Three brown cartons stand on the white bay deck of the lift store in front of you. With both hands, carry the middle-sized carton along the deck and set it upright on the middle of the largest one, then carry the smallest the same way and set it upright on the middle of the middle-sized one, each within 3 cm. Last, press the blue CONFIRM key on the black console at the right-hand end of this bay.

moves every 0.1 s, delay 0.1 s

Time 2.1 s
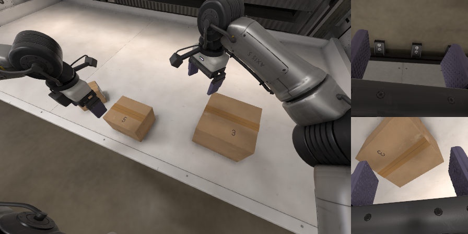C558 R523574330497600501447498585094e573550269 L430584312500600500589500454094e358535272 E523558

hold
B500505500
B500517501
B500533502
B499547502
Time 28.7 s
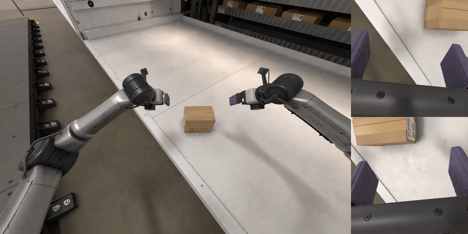C550 R576598354481581555598516511094e629577262 L482599355518581555598485490094e410590287 E500550

R512520520501499501500 L526520519501500499500
R509515515 L520515515501500499500
R507511511 L514511511
R503505506 L507506506
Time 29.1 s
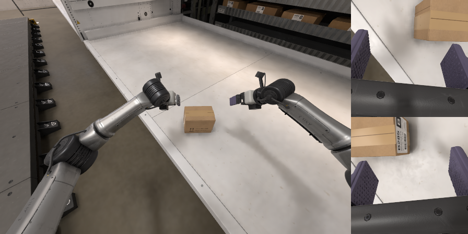C550 R581607363479580556598517513094e626581264 L494608363519581556598484490094e422593289 E500550

R501502502
hold
hold
R500502500 L500501500
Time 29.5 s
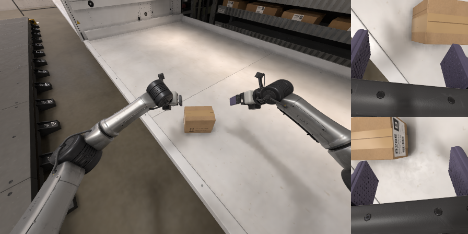C550 R582609364479580556598517513094e626582265 L495609364519580556598484490094e424593290 E500550

R500507500e501504500 L500507500e500507500
R500515500e501512500 L500516500e500515500
R500523499e500520500 L500524500e500522500
R500526499e500523500 L500526500e500523499
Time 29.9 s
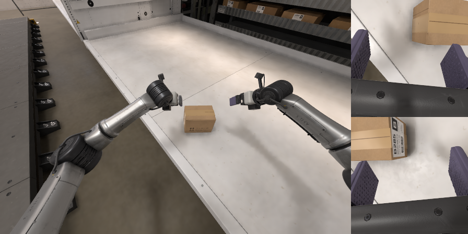C550 R582609364479580556598517513094e626581264 L495610364519580556598484490094e424594290 E500550

R500524500e500522500 L500523500e500522499
R500520501e500520500 L500520500e499520500
R500520501e500521500 L500520500e499521500
R500521500e500522500 L499521500e500522500
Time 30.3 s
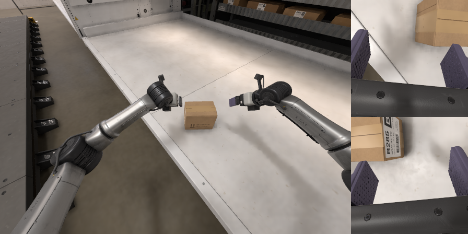C550 R582610364479580556598517513094e626583264 L495611364519580556598484490094e424595290 E500550

R499520499e500520500 L500520500e500521500
R499521499e500521500 L500520500e500521500
R500518500e500520500 L500518500e500520501
R501511501e500515500 L500511500e500514501
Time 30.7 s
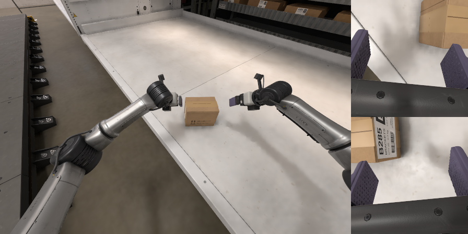C550 R582610364479580556598517512094e626581265 L495610364519580556598484490094e424594290 E500550

hold
hold
hold
hold
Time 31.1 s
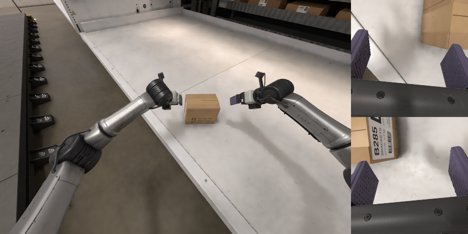C550 R583608364479580556598517513094e626580265 L495608364519580556598484490094e424593290 E500550

hold
R498509505 L501509505
R496518511 L502518512
R494528518 L504529519
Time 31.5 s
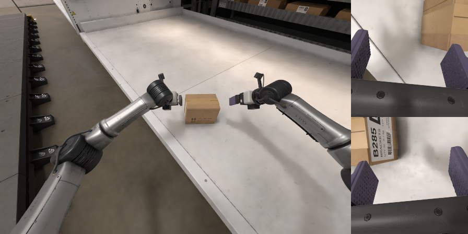C550 R582612367479580556598517513094e624582266 L496612367519581556598484490094e426594290 E500550

R494533523 L505534523
R493536523 L505537523
R493534520 L505535520
R492530516 L506530516
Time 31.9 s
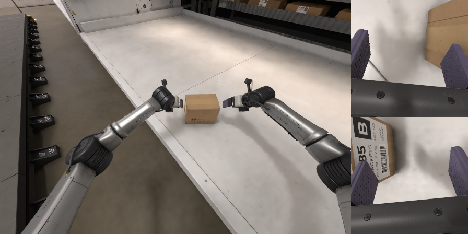C550 R579626376479580555598517513094e615588273 L498627376519581556598484490094e434598290 E500550

R493525512500500500500 L507525512
R494519508 L507519508
R495513505 L506514505
R493507502 L507507502
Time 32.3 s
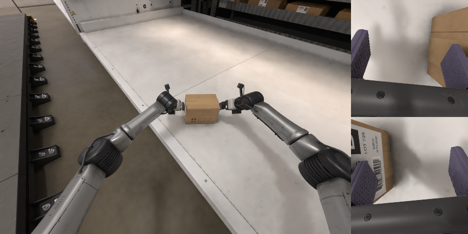C550 R577634379478580555598517513094e610591275 L500635380519581556598484490094e440599290 E500550

R491503500 L509503501
R490500500 L509500501
R489500500 L510500500
hold
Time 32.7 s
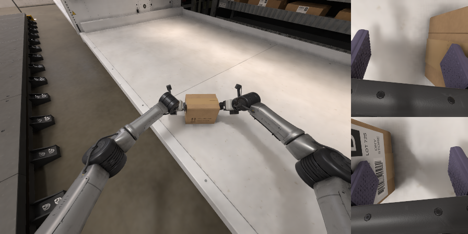C550 R574635380479580556598517512092e609592276 L503636380519581556598484491092e444599290 E500550

hold
L508500500
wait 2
R489500500 L510500499
R488499500 L511499499
R488495500 L512494499
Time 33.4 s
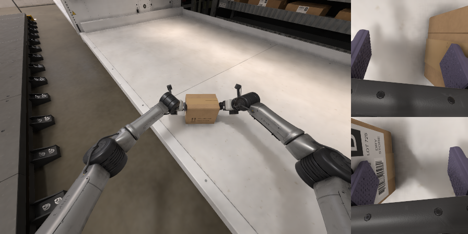C550 R574635380480581556598517511091e609592276 L503636380518581556598484491091e444599290 E500550

R489489500 L512488499
R492479499500498501500 L516479497
R497473498501497501500 L521472494
R507472496501496502500 L530470488501499498500
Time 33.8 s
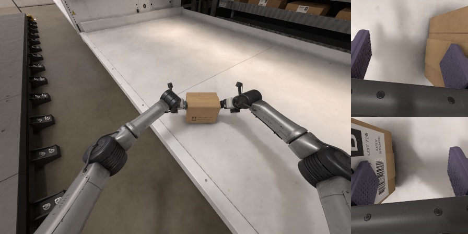C550 R575630379480581555598516512091e610590276 L504631380517581556599485491091e445597291 E500550

R514476492500495502500 L538474482500497498500
R517483490500495502500 L540482479500498498500
R514489490501495502500 L538489480501499498500
R507495493501496502500 L531493485501499498500
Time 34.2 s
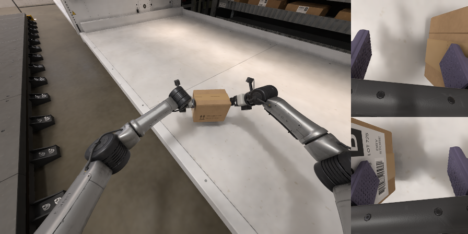C550 R585622375478581554597516516091e616587272 L514624373514581557599486496091e448594291 E500550

R501497496 L525495489
R495497499500497502500 L519495494
L514496497500501498500
R488497501
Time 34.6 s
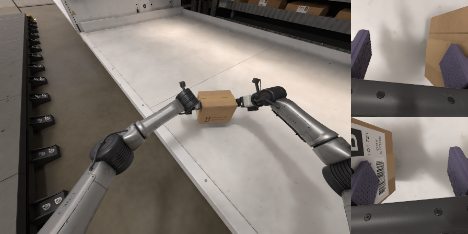C550 R590622373476581554597516518091e620587269 L519623370513581557599486498091e451594291 E500550

L511496498
hold
R488496501 L511494498
R488492501e498493502 L511491498e505495499
R488488501e498488502 L511487499e505491499
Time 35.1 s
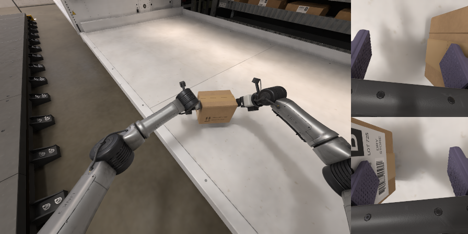C550 R590622373476581554597516518091e620587269 L519623370513581557599486498091e451594291 E500550

R488485502e498486502 L512483499e505487499
R488483502e497486502 L512481499e505484500
R488478501e497483502 L511476498e505481500
R488475501e498480502 L511474498e504478500
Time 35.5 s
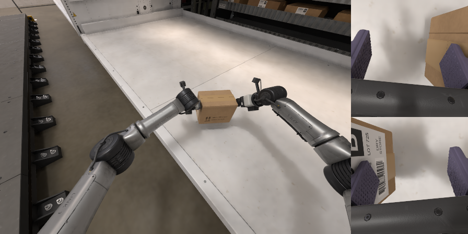C550 R590621373476581554597516518091e620586269 L519623370513581557599486498091e451594291 E500550

R488474501e498480502 L511473498e504478500
R488474501e498479502 L511472499e505478500
R488476501e498480502 L511474499e505479500
R488480501e497482502 L511478498e505481500
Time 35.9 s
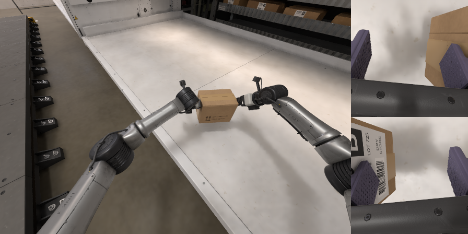C550 R590620373476581554597516518091e621586269 L519621370513581557599486498091e451595291 E500550

R488480501e497483502 L511478498e505480499
R488477501e497480502 L511475498e505478499
R488475501e498478502 L511473499e505477500
R488477501e498480502 L512475499e505479500
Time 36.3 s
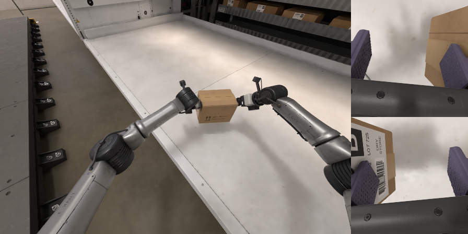C550 R590620373476581554597516518091e621585269 L519621370513581557599486498091e451594291 E500550

R488480501e498483502 L512478499e505480499
R488481501e497483502 L511479498e505481499
R487478501e497480502 L511476497e504479499
R488477501e498479502 L511475498e504479499
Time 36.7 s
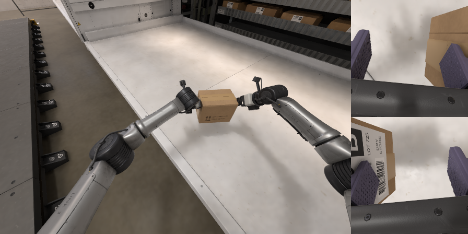C550 R590620373476581554597516518091e621586269 L519622370513581557599486498091e451595291 E500550

R488477501e498481502 L511475499e505479500
R488477501e498482502 L512476499e506479499
R488477501e497481502 L511476498e505479500
R488478501e498480502 L511476498e504479500
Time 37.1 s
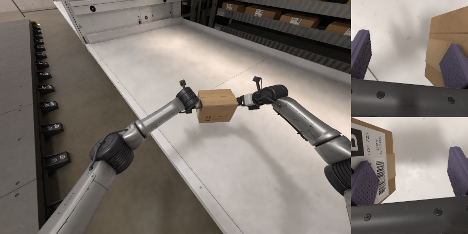C550 R590620373476581554597516518091e621585269 L519621370513581557599486498091e451594291 E500550

R488481501e498483502 L511479498e504482499
R488480501e498483502 L511478498e505482499
R488479501e497482502 L511477498e505480499
R488477501e498480502 L511475499e505478500
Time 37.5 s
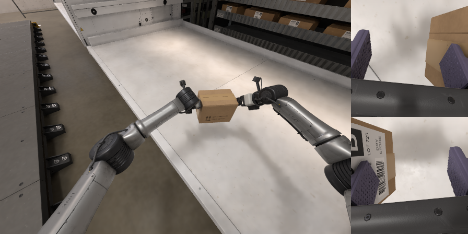C550 R590620373476581554597516518091e621585269 L519621370513581557599486498091e451594291 E500550

R488479501e498482502 L511477499e505480500
R488480501e498484502 L511479498e505482499
R488478500e497482502 L511477498e505480499
R488476500e498479502 L511474498e505477500
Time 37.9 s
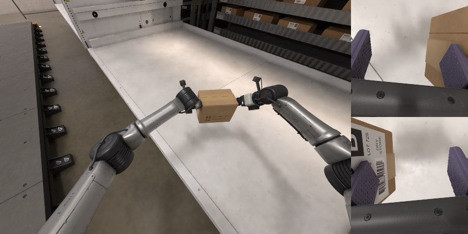C550 R590620373476581554597516518091e621585269 L519622370513581557599486498091e451594291 E500550

R488478501e498480502 L512475499e505479500
R488480502e497483502 L511478499e505482499
R488479501e497482502 L511478498e505481499
R487476500e498480502 L511475498e505478499
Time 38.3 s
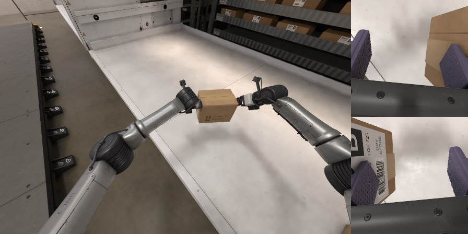C550 R590620373476581554597516518091e620585269 L519622370513581557599486498091e451594291 E500550

R488477501e498480502 L512475498e504478500
R488479501e498482502 L512477498e504481500
R488482501e497484502 L511480498e505483499
R487480500e497482502 L511478498e505481499
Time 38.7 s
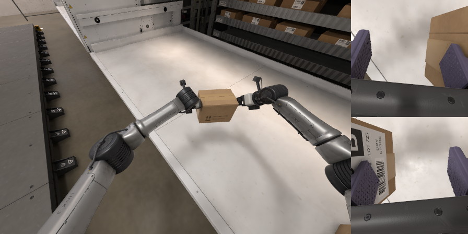C550 R590620373476581554597516518091e621586269 L519621370513581557599486498091e451594291 E500550

R488478501e497481502 L511476498e505479499
R488475501e498479502 L512473499e505477500
R488478501e498481502 L511476499e505479500
R488480501e498482502 L511478498e505481500
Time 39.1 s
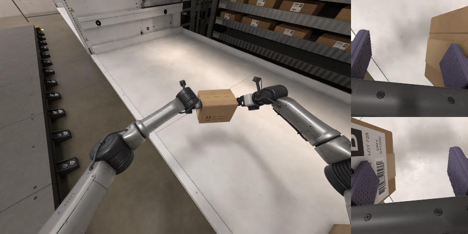C550 R590620373476581554597516518091e621585269 L519621370513581557599486498091e451593291 E500550

R488481501e497483502 L511479498e505482499
R488478501e497482502 L511477498e505480499
R488478501e497481502 L511476498e505479499
R488480501e497480502 L511478498e504479499
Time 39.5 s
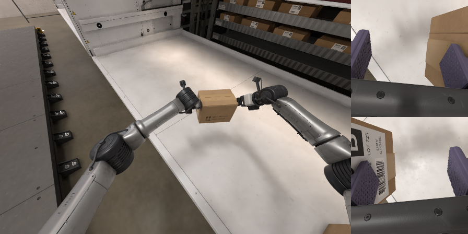C550 R590620373476581554597516518091e620587269 L519622370513581557599486498091e451595291 E500550

R487485500e498484502 L511483498e505483499
R487488500e498490502 L511487498e505488499
R488492501e497495502 L511490498
R488494501
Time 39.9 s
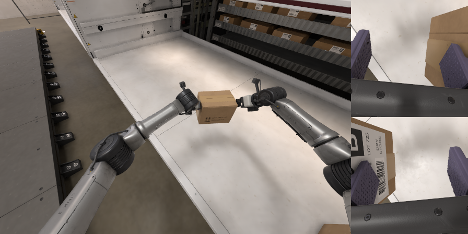C550 R590622373476581554597516518091e620586269 L519624370513581557599486498091e451595291 E500550

hold
hold
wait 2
B499499497
B498498494
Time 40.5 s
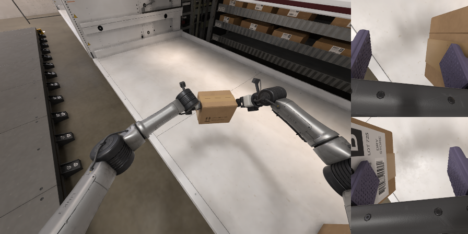C550 R590622373476581554597516518091e621586269 L519623370513581557599486498091e452595291 E500550

B497498492
B496497490
B496496487
B495496485
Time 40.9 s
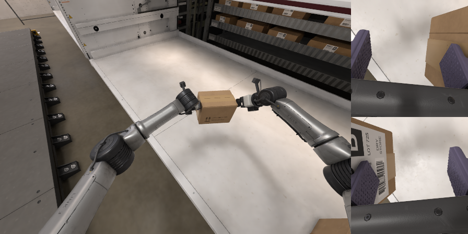C550 R590622373476581554597516518091e620586270 L519623370513581557599486498091e451595291 E500550

R489497501 B494496484
B494495484
B494494483
B494494483
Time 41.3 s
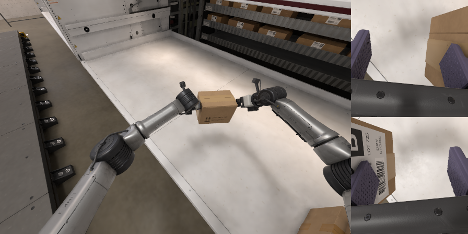C550 R590622373476581554597516518091e620586269 L519623370513581557599486498091e451595291 E500550

B494495483
B494496484
B495496486
B496496488
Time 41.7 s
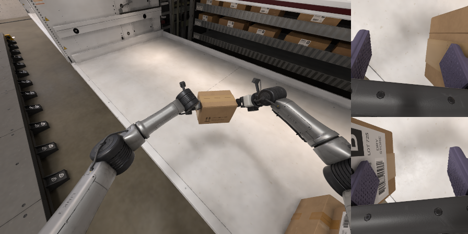C550 R590622373476581554597516518091e620586269 L519624370513581557599486498091e452595291 E500550

B497496491
B498497493
B499499496
hold
